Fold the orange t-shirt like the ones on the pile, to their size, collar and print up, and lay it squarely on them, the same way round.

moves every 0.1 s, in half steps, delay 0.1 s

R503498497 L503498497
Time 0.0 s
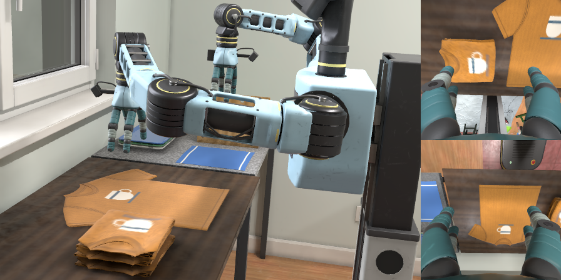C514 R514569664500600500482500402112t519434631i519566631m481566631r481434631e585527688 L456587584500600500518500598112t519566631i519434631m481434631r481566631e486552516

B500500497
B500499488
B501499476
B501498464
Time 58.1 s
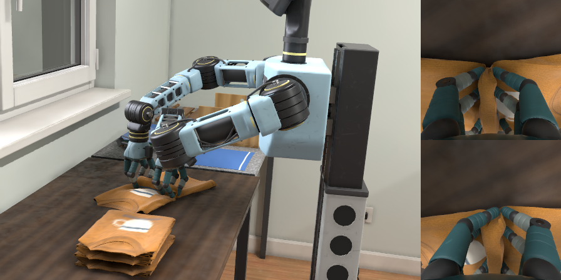C514 R452644675500600500561500580000t518506628i519523629m481524629r481475629e502564727 L478644656500600500439500420008t518508629i519484629m481483629r481509628e484587580

Ri500495499 Lt500496499m500506498r500494498
Rm500497500r500503500 Li500506498m500507498
hold
Ri500495499m500497500
Lr500494498
Rt500506496i500485496m500488497r500511497 Lt500490496i500515494m500516494r500485493
Rt500514490i500473488m500476490r500523490 Lt500483491i500527487m500527487r500475485
R500504500t500516488i500469485m500473487r500527488 Lt500480489i500531483m500530483r500471481
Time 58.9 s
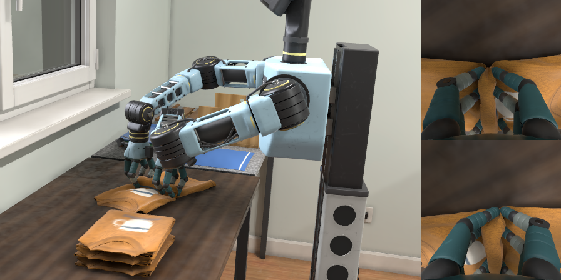C514 R452644675500600500561500580000t518506628i519522630m481520629r481480629e502564727 L478644656500600500439500420006t518506629i519485629m481484629r481508629e484587580

Ri500468484m500479489 Lm500530483
R501504498m500482491 L501504498i500530483r500471481
R501504498
hold
hold
Lm500530483
R501506498
hold
R501504498
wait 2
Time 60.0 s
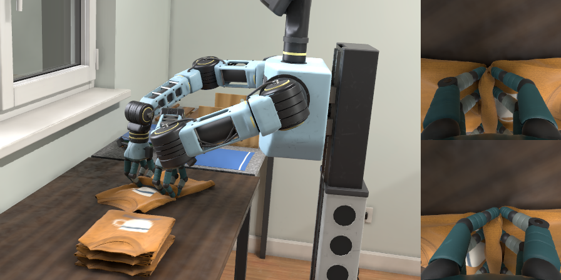C514 R452645675500600500561500580000t518506628i519521629m481511626r481489626e502564727 L478644656500600500439500420004t519506629i519486629m481486629r481507628e484587580

R502498501 L503500497
R502492501 L501496496
R502484501 L501488496
R501476498 L500480497
R501470498 L501472496t500480488
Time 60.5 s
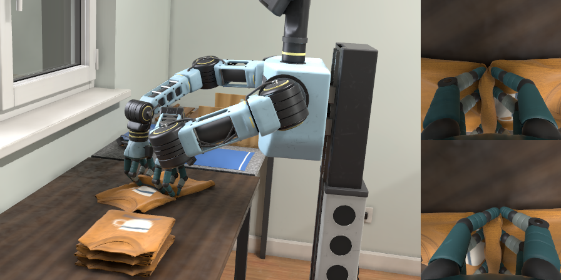C514 R452643675500600500561500580000t518506628i519521629m481510626r481489626e502563728 L477643656500600500439500421003t519505629i519486629m481486629r481507629e484587580

R501468498 L501468496r500471480
R500466497 L500466494
R500466494 L498468496i500530482
R498466493 L498468493
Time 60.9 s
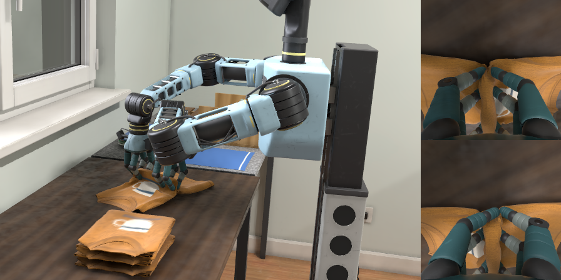C514 R452638675500600500561500580000t518506628i519521629m481510626r481489626e502561729 L477638655499600500439500420003t519505629i519486629m481486629r481507629e483585579

R498466493 L498466493
R497466492499500502500 L499466492
R497466492 L501468493499500502500
R497468492499500502500 L499468492
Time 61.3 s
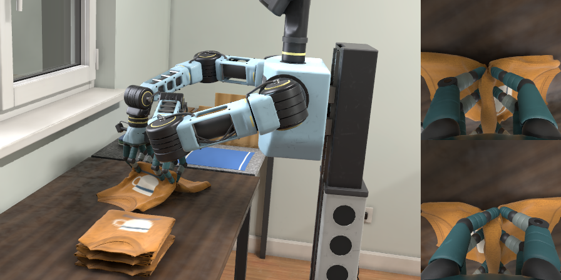C514 R451632674500600499561501580000t518506628i519521629m481510626r481489626e502559729 L477632654499600500439500420003t519505629i519486629m481486629r481507629e482583578

R497468492499500502500 L497466492
R495470490497500503500 L495468490497500503500
R496472489 L497472492
R497480492 L498480493
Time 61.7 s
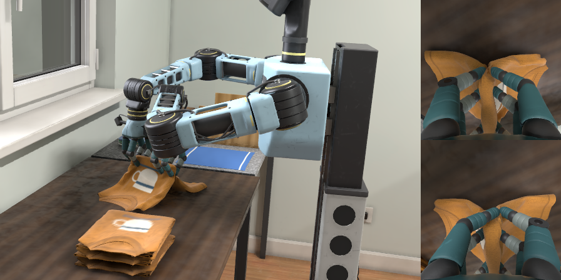C514 R450627673498600498561503580000t518506628i519521629m481510626r481489626e502557729 L476626653498600499439498420003t519505629i519486629m481486629r481507629e481580578

R500486494499500502500 L497486495497500500500
R500492497 L498492496
hold
hold
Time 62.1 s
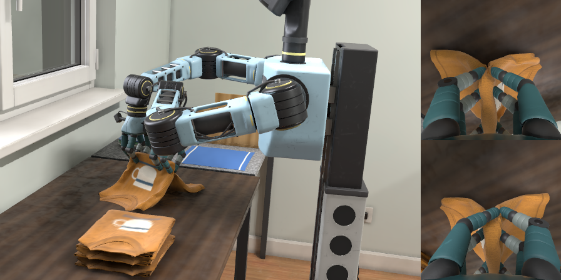C514 R449624672497600497561504579000t518506628i519521629m481510626r481489626e502556728 L475624652498600498439497421003t519505629i519486629m481486629r481507629e481579578

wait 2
R500494494 L500494494
R498490490 L497490492
R496484486499500502500 L495484488499500502500
R494480482496500502500 L493482484497500503500
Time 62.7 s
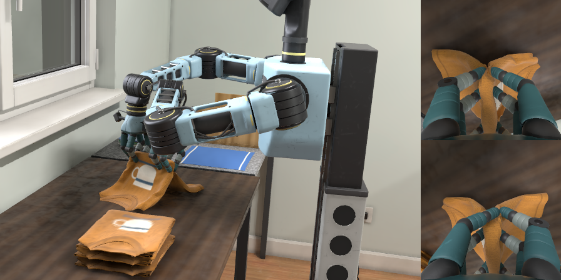C514 R449623671498600497561504580000t518506628i519521629m481510626r481489626e502555728 L475623652498600497439497421003t519505629i519486629m481486629r481507629e481578578

R490474478 L491476477e493478486
R487468475496500502500 L488472474497500503500e490462481
R485464471496502505500 L482466469495502503500e490458478
R484462470496502505500 L479464466495502503500e490452478
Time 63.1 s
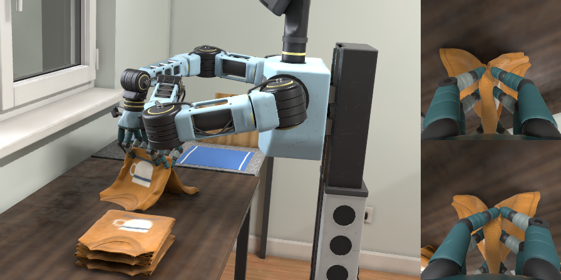C514 R447619667497600495561506579000t518506628i519521629m481510626r481489626e501554726 L473619648496600496439494421003t519505629i519486629m481486629r481507629e480575575

R485460466496502505500 L480460465495502503500e492454475
R486460464495502503500 L482460466495500503500e494454476
R487458466493502505500 L485458466495502503500e496454480
R488460468 L485460466495502503500e497450479
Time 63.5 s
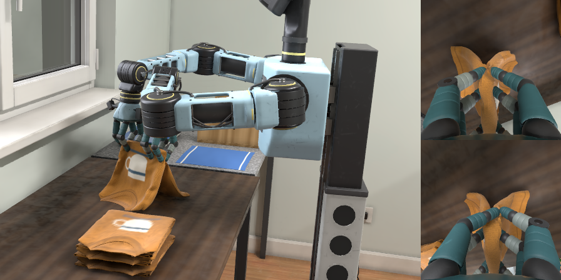C514 R444612662494600492561510578000t518506628i519521629m481510626r481489626e499552723 L469612642494600493439491422003t519505629i519486629m481486629r481507629e478567571

R486460470495502506500 L485458466495502503500e498452477
R483460467496502505500 L482458466493502505500
R482458466495502506500 L480458465e503454481
R482460463495502503500 L479462466496502505500e504456480
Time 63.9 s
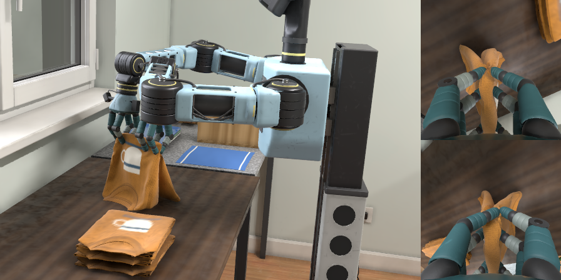C514 R441605656491599490562514577000t518506628i519521629m481510626r481489626e498550719 L465605636491599490438487423003t519505629i519486629m481486629r481507629e478559567

R482462466495502503500 L480462465496502505500e507454474
R480462467495502503500 L482462466493502505500e508454475
R482462469495502506500 L483462464493502505500e508460478
R484462470495504506500 L483462464495502503500e508466481
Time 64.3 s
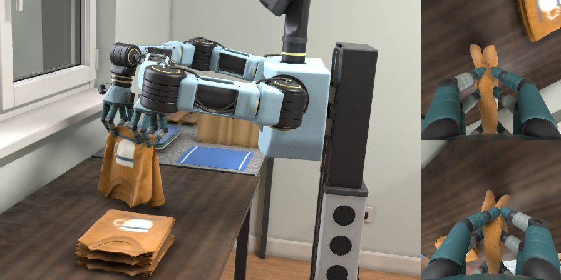C514 R437599650490599487563517576000t518506628i519521629m481510626r481489626e496548714 L462599630489599487437483424003t519505629i519486629m481487629r481507629e479551562

R485462469495504506500 L483462464495504503500e510468479
R483462467496504505500 L480462462495504503500e511464481
R485462466496504505500 L480464462493504505500e513466479
R487462466496504505500 L479464461
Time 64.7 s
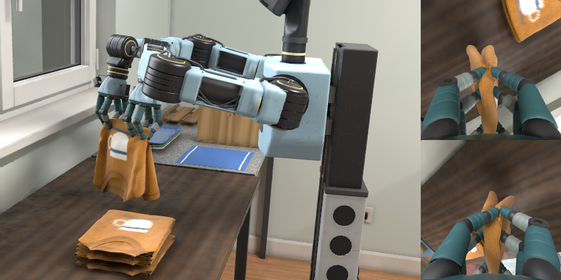C514 R434592645486598484564521574000t518506628i519521629m481510626r481489626e494545709 L458592624487598485436480426003t519506629i519486629m481487629r481507629e481544558

R489462467495504506500 L480464465495504506500
R488462468493504505500 L480464467e511476484
R488466471 L484466473495504506500e513468488
R490468475496502505500 L488470474i500530483e513470488
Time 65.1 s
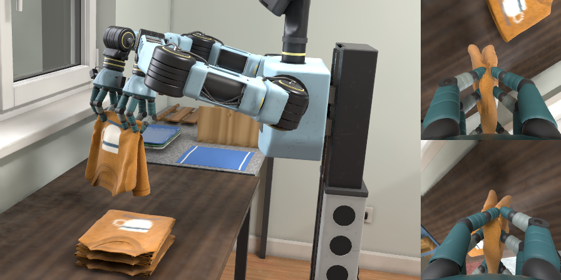C514 R431586639484597482565524572000t518506628i519521629m481510626r481489626e494543704 L454586617484597483435476428003t519506629i519486629m481487629r481507629e483540554

R491474479496502505500 L490474478495502503500
R493478484 L490480481496502502500
R493484489497502503500 L492484485
R495488493 L493488489499502502500
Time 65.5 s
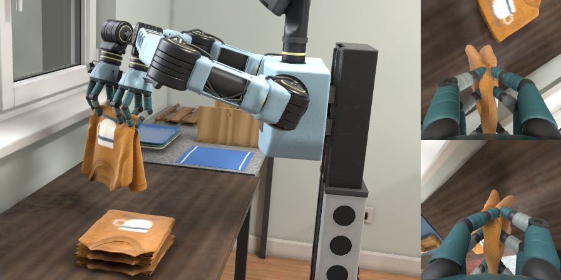C514 R429582635482596480565527571000t518506628i519521629m481510626r481489626e493541699 L452582613482596481435474429003t519506629i519486629m481487629r481507629e485536552

R497492497499502502500
hold
L503498500499500502500
hold
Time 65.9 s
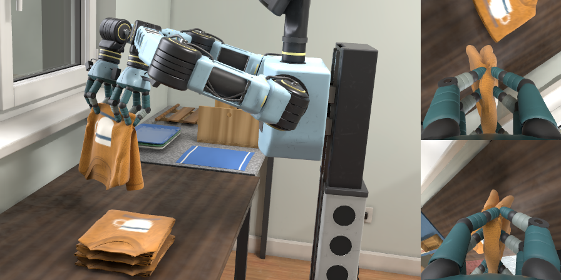C514 R428581634481596480566528570000t518506628i519521629m481510626r481489626e493541698 L451581612481596481434473430003t519506629i519487629m481487629r481507629e485535551

hold
hold
hold
R505500504 L503500503
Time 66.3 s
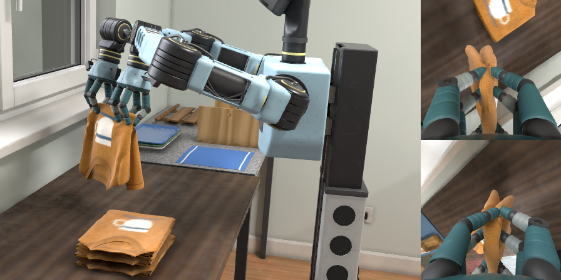C514 R428581634481596480566528570000t518506628i519521629m481510626r481489626e493541698 L451581612481596480434473430003t519506629i519487629m481487629r481507629e485535551

hold
hold
hold
L504498501
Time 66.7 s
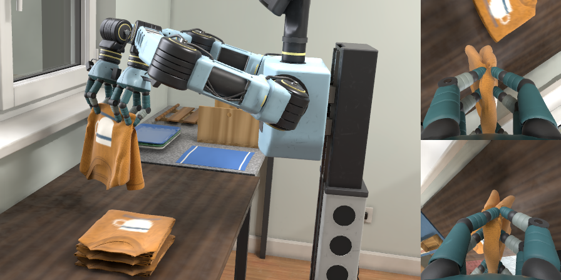C514 R428581635481596480566528570000t518506628i519521629m481510626r481489626e493541698 L451581612481596480434473430003t519506629i519487629m481487629r481507629e485535551

hold
hold
hold
hold
hold
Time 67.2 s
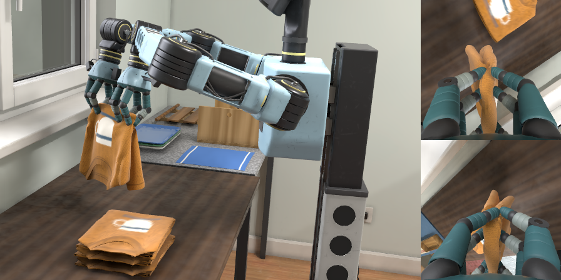C514 R428581635481596480566528570000t518506628i519521629m481510626r481489626e493541698 L451581613481596480434473430003t519506629i519487629m481487629r481507629e485535551

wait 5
B500500503
B500500512
B500500525
B500499539
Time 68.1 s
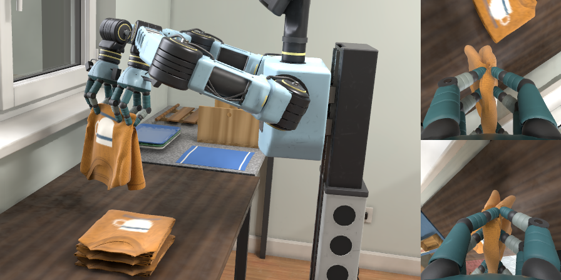C514 R428581633481596479565528571000t518506628i519521629m481510626r481489626e492541697 L451581611481596480435473429003t519506629i519487629m481487629r481507629e486535550

B500499551
B500499562
B501499570
B501499575
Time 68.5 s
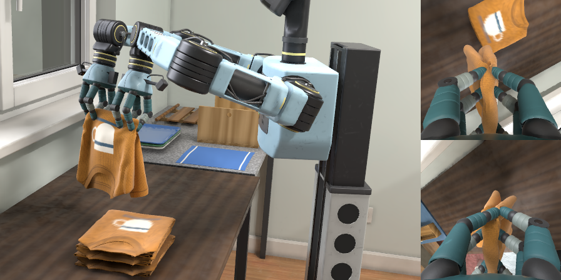C514 R429581613484596477554528579000t518506628i519521629m481510626r481489626e484541686 L455581595484596478446473420003t519506629i519487629m481487629r481507629e498535540

B500499576
B500499576
B500499573
B500499566
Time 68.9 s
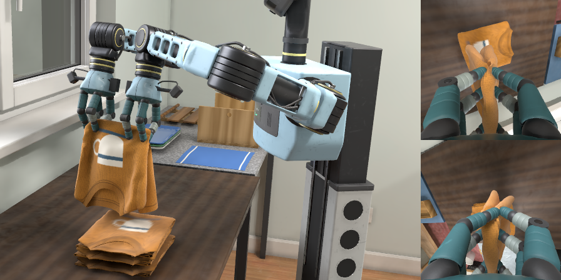C514 R436581583490596474535528589000t518506628i519521629m481510626r481489626e473541666 L465581571490596475464473411003t518506629i519487629m481487629r481507629e520535526

B500499557
B500499546
B500500533
B500500519
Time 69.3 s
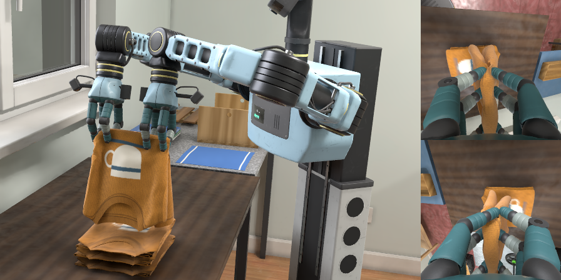C514 R446581561494596473520528594000t518506628i519521629m481510626r481489626e468541650 L477581554494596473480473406003t518505629i519487629m481487629r481507629e538535520

hold
hold
hold
hold
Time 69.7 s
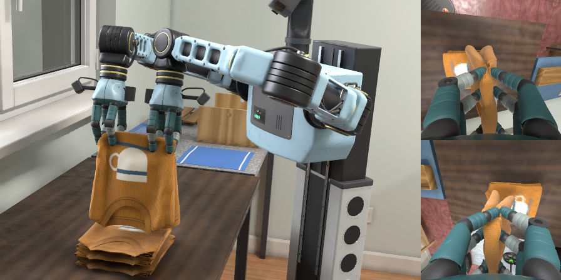C514 R448581557495596473516528595000t518506628i519521629m481510626r481489626e467541647 L480581551495596473484473405003t518505629i519487629m481487629r481507629e542535519

hold
hold
hold
hold
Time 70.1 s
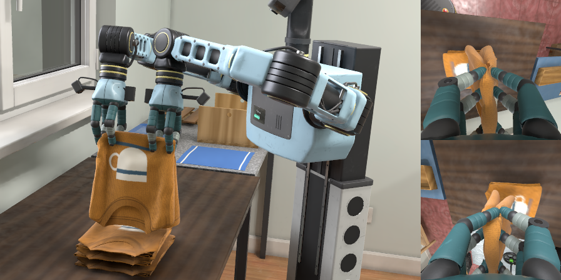C514 R448581557495596473517528595000t518506628i519521629m481510626r481489626e467541647 L480581551495596473483473405003t518505629i519487629m481487629r481507629e542535519

hold
hold
hold
hold
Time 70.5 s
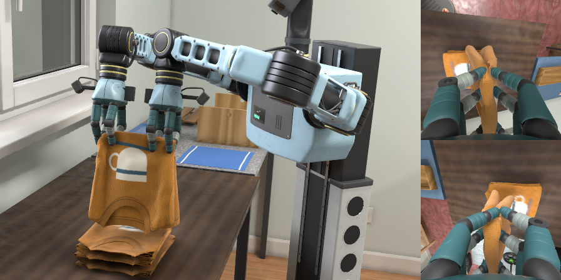C514 R448581557495596473517528595000t518506628i519521629m481510626r481489626e467541647 L479581551495596473483473405003t518505629i519487629m481487629r481507629e542535519

hold
R500500500 L500498500497500500500
R498502493497500500500 L498498496496500502500
R495502488494500500500 L493498489493500502500
R492502482490500502500 L492500482492500501500
R490500478487502502500 L488502477490500502500
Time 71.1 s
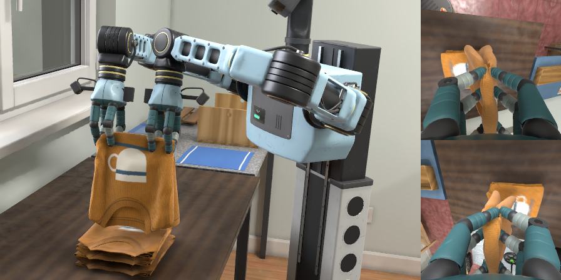C514 R447581555495596472517529594000t518506628i519521629m481510626r481489626e468541645 L479581550494596471483471406003t518505629i519487629m481487629r481507629e542535519

R487500475487502502500 L485502474487500502500
R487502473487502502500 L485502471486500504500
R485504471487500502500 L486502470486500504500
R487504473486500504500 L488502471486500504500
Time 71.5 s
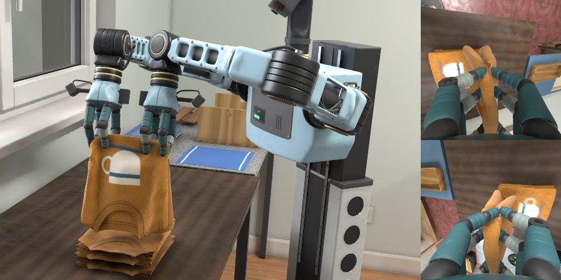C514 R445581550494594466517535592000t518506628i519521629m481510626r481489626e469542643 L476581545494594465483465408003t518505629i519487629m481487629r481507629e541535519

R488504474486500504500 L488502471486502504500
R488504474486502504500 L488502471487502502500
R490506475485502503500 L486504470486500501500
R488508474485502503500 L485508469485500503500
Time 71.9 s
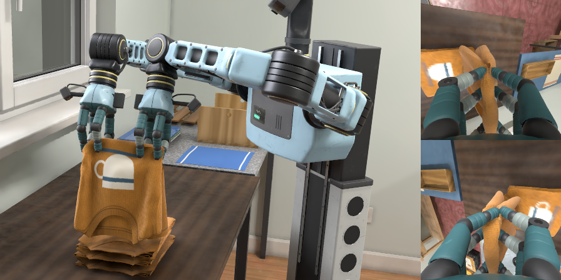C514 R442582544492591459517542589000t518506628i519521629m481509626r481489626e470544641 L474582539492590458483457411003t518506629i519487629m481487629r481508629e541535519

R487510473485500503500 L486512470485500503500
R485514471486500504500 L486516470486502504500r500470479
R487516473486500504500 L486518470486500504500
R491518477486500504500 L490520475486500504500
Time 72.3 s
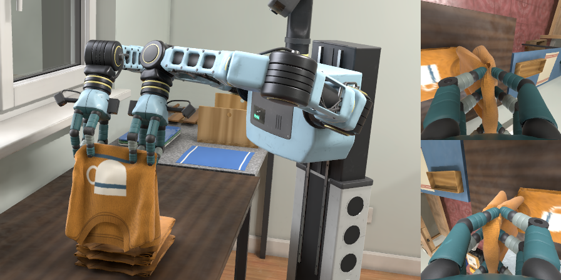C514 R439584539491587451517550585000t518506627i519521629m481509626r481489627e471547638 L471584533491587451483450415003t518506629i519487629m481488629r481508629e541536519

R493522481487502502500 L493522481487500502500
R496522486487502502500 L496522486489500504500
R499522492490500502500 L499522489490500502500
R501520496493500502500 L501518493
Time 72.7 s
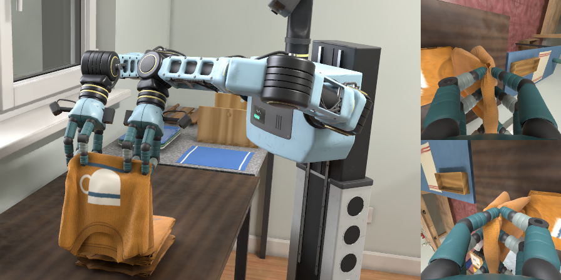C514 R438587534489583445516556581000t518506627i519521629m481509626r481489627e471550637 L469587528489583445484444419003t518506629i519487629m481488628r481508629e540537519

R503516500 L501514496496500502500
R503510503497500500500
R505506504497500500500 L502504501
hold
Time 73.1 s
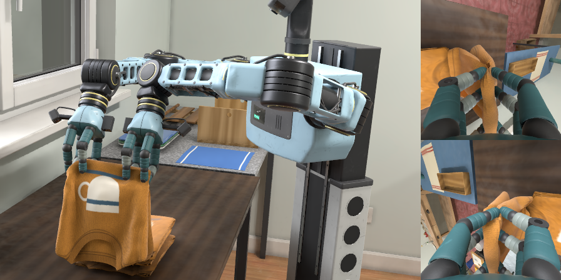C514 R437590532489581443516558580000t518506627i519521629m481509626r481489627e471552637 L469590526488581443485441420003t518506629i519487629m481488628r481508629e540538519

L502500504
hold
hold
hold
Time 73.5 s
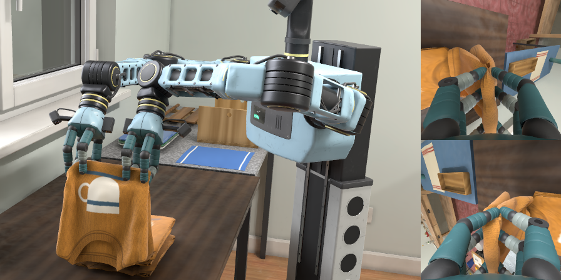C514 R438591532489581442516559579000t518506627i519521629m481509626r481489627e470552637 L469590526488581443485441420003t518506629i519487629m481488628r481508629e540538519

hold
R503498508
hold
hold
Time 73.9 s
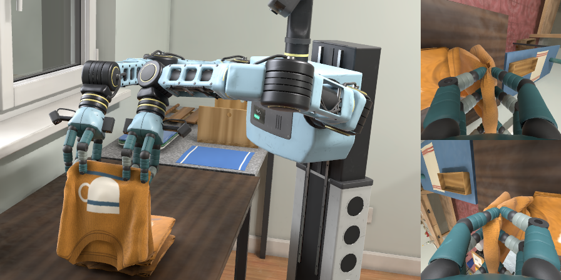C514 R438591532489581442516559579000t518506627i519521629m481509626r481489627e470552638 L469590526488581443485441420003t518506629i519487629m481488628r481508629e540538519

hold
hold
hold
hold
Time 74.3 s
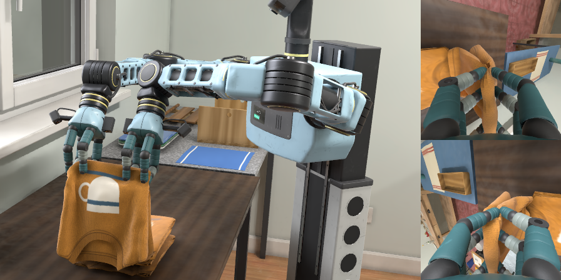C514 R438591533489581442516559579000t518506627i519521629m481509626r481489627e470552638 L469590527488581443485441420003t518506629i519487629m481488628r481508629e540538519

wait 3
R503494503 L502494501
R503488500 L501488498497500500500
R503482497497500500500 L501482496
R501480496496500502500 L502480494494500500500
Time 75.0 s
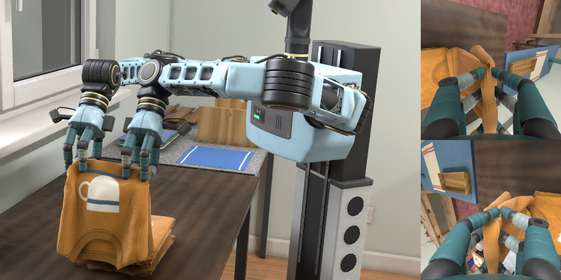C514 R438590532489581442516559579000t518506627i519521629m481509626r481489627e470552637 L469589526488581442485441421003t518506629i519487629m481488628r481508629e540538518

R500482497493500502500 L500482494494500500500
R501486496493500502500 L498486493493500502500
R501490496493500502500 L498492493493500502500
R500494494493500502500 L498496493493500502500
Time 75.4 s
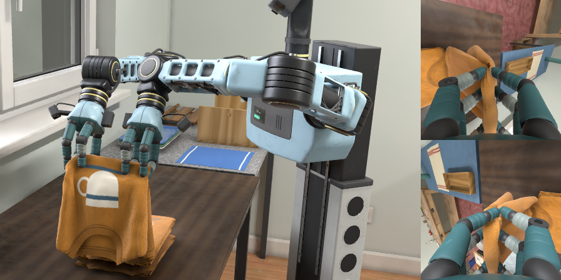C514 R437587531488579440515562577000t518506627i519521629m481509626r481489627e471551637 L469587524488579440485439423003t518506629i519487629m481488628r481508629e541537519

R501502496492500501500 L499502492490500502500
R501508496490500502500 L500506494490500502500
R503510497492500501500 L500510494490500502500
R503510497493500502500 L500510497r500469479
